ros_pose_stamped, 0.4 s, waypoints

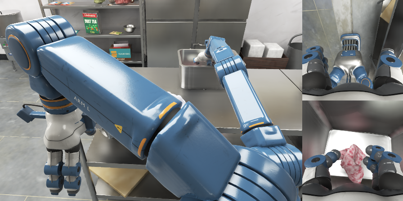R 100 -941 139, 6 -69 -72, -100 -9 0, 50, tips 0 -37 116, 15 36 117, -16 35 118. L 487 -71 322, 0 0 -100, 0 -100 0, 115, tips 0 72 116, 15 -71 117, -15 -71 117. Camera 316 199 635, 7 -82 -56, -100 -7 -2
right_pose: {position: {x: 0.1000, y: -0.9409, z: 0.1394}, orientation: {x: 0.684, y: -0.626, z: 0.276, w: 0.253}}
right_gripper: {position: 0.0502}
right_thumb: {thumb_x: 0.0000, thumb_y: -0.0371, thumb_z: 0.1158}
right_index: {index_x: 0.0148, index_y: 0.0359, index_z: 0.1172}
right_middle: {middle_x: -0.0156, middle_y: 0.0355, middle_z: 0.1177}
left_pose: {position: {x: 0.4865, y: -0.0714, z: 0.3220}, orientation: {x: -1.000, y: 0.000, z: 0.000, w: 0.000}}
left_gripper: {position: 0.1146}
left_thumb: {thumb_x: 0.0000, thumb_y: 0.0720, thumb_z: 0.1156}
left_index: {index_x: 0.0152, index_y: -0.0706, index_z: 0.1173}
left_middle: {middle_x: -0.0152, middle_y: -0.0706, middle_z: 0.1173}

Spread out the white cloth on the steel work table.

right_pose: {position: {x: 0.1197, y: -0.8713, z: 0.2261}, orientation: {x: 0.705, y: -0.623, z: 0.255, w: 0.224}}
right_gripper: {position: 0.0700}
right_thumb: {thumb_x: 0.0000, thumb_y: -0.0471, thumb_z: 0.1158}
right_index: {index_x: 0.0148, index_y: 0.0459, index_z: 0.1172}
right_middle: {middle_x: -0.0156, middle_y: 0.0454, middle_z: 0.1177}
left_pose: {position: {x: 0.4866, y: -0.0714, z: 0.3220}, orientation: {x: -1.000, y: 0.000, z: 0.000, w: 0.000}}
